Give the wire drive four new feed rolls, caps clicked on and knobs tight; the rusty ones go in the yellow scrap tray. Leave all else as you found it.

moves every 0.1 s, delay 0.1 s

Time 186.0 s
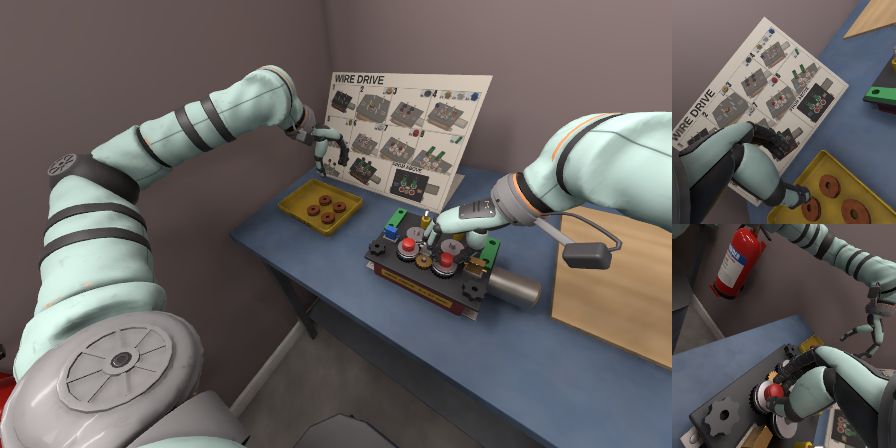C546 R536584305500600500411500545015t513526604i520553605m505553605e604556243 L490574367500600500427500431048t513491605i520430605m505430606e407542318

R500490498t499505499i499496499m500496499
R500491498t501502500i500499500m499497499
R500492499
R500493499t501497501i501501501m500501501
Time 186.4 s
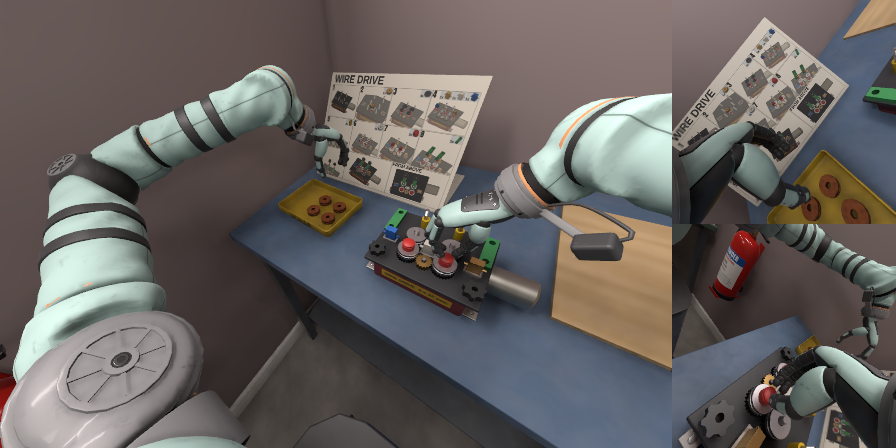C546 R536581305500600500411500545007t512530603i519550605m505550604e604554243 L490574367500600501427500431048t513491605i520430605m505430606e407542318

Rt501500500m500499500
Rt500499501i500499501m500500501
Rt500501500i500499500m500499500
Rt500503499i499498499m500499499
Rt500500501i500499499m501500500
Rm500500501
R502498499t500494501i500504501m500505501
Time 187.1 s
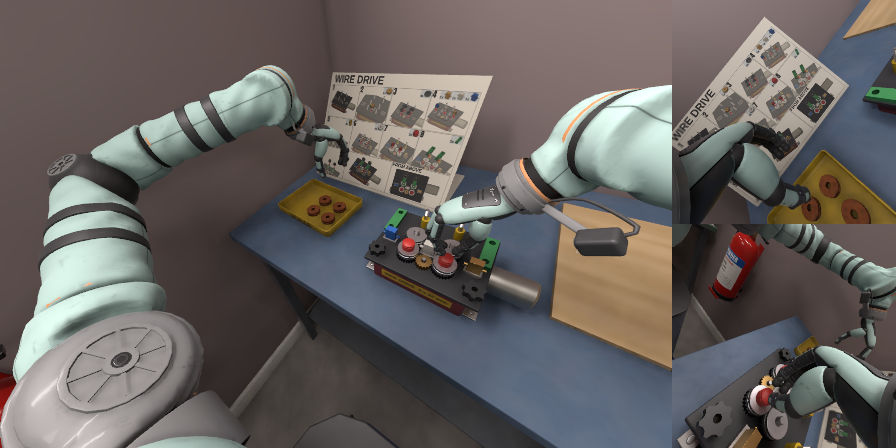C546 R535579305500600500411500545006t513531604i520549605m505549604e604553244 L490574367500600501427500431048t513491605i520430605m505430606e407542318

R507498500500502500500t500490500i500510501m500510500
R514499502500504500500t500488500i500512501m500512500
R525499506500505500500i500509500m500509500
R534499509500507500500
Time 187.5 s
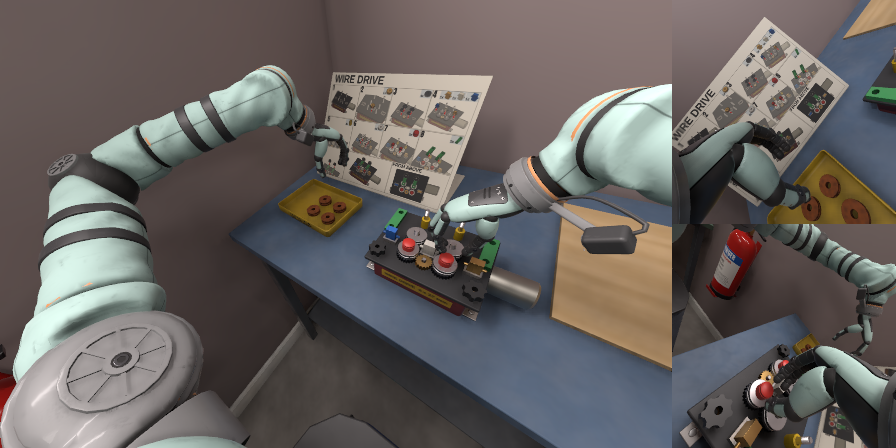C546 R539579306500600500412500547023t513522605i520558606m506558605e605553242 L490574367500600500427500431048t513491605i520430605m505430606e407542318

R536502509501508500500
R532504508501507500500
R522506505500505500500
R512508502500504500500
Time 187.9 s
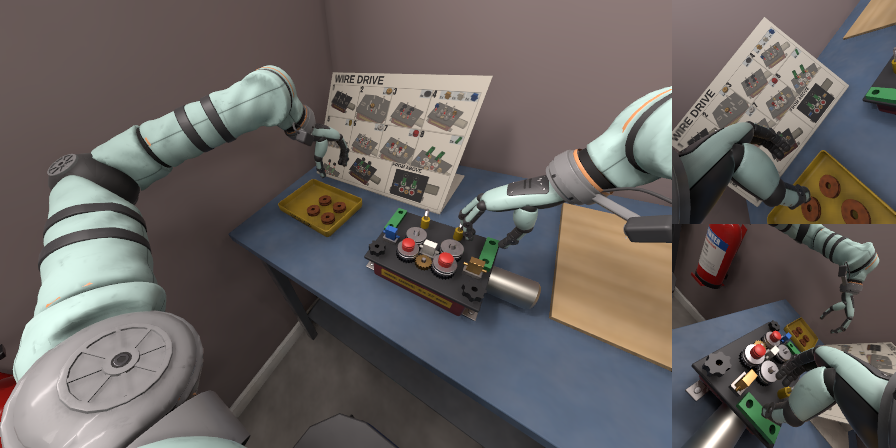C546 R553581310500600500417500556033t513517605i520562606m506562605e609554237 L490574367500600501427500431048t513491605i520430605m505430606e407542318

R505505500
R501501499
hold
hold
